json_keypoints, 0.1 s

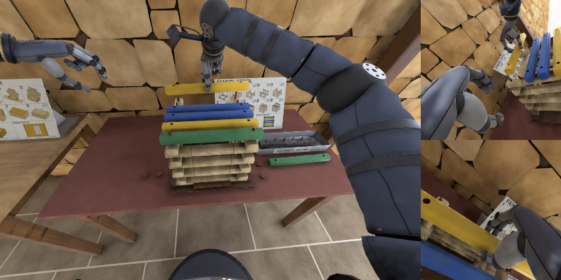R 648 2 342, 0 0 -100, 100 7 0, 28, tips 15 25 124, 24 68 126, 6 68 125, -10 43 56, -22 41 51. L 548 332 402, 26 -37 -89, -52 72 -45, 44, tips 15 -17 124, 24 -76 125, 6 -76 125, -10 -40 66, -21 -39 59. Base. Head -1 45. Camera 132 -1 569, 71 -1 -71, -2 -100 0
{"right": {"points": [648.2, 2.2, 462.0, 623.9, 0.1, 342.0, 672.2, 3.4, 341.9], "thumb": [14.8, 24.8, 124.0], "index": [24.2, 68.1, 125.6], "middle": [6.2, 68.4, 125.2], "ring": [-10.0, 43.3, 55.6], "little": [-21.8, 41.3, 51.1]}, "left": {"points": [515.9, 376.2, 508.5, 531.1, 355.2, 387.0, 564.4, 308.7, 416.2], "thumb": [14.8, -16.9, 124.2], "index": [24.1, -76.1, 125.4], "middle": [6.5, -76.2, 125.2], "ring": [-9.7, -39.9, 66.0], "little": [-21.4, -39.5, 59.3]}, "base": [0.0, 0.0, 0.000], "head": [-0.016, 0.786]}

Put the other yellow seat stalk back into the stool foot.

{"right": {"points": [647.2, 1.8, 459.6, 630.2, 0.8, 339.6, 663.9, 2.9, 339.6], "thumb": [17.0, 47.4, 117.6], "index": [22.6, 55.7, 122.4], "middle": [5.3, 56.8, 121.2], "ring": [-10.1, 43.6, 55.3], "little": [-21.3, 41.3, 51.1]}, "left": {"points": [515.8, 376.4, 508.4, 530.9, 355.4, 386.8, 564.3, 308.7, 416.1], "thumb": [14.7, -17.1, 124.2], "index": [24.1, -76.2, 125.4], "middle": [6.4, -76.1, 125.3], "little": [-21.2, -39.5, 59.0]}}
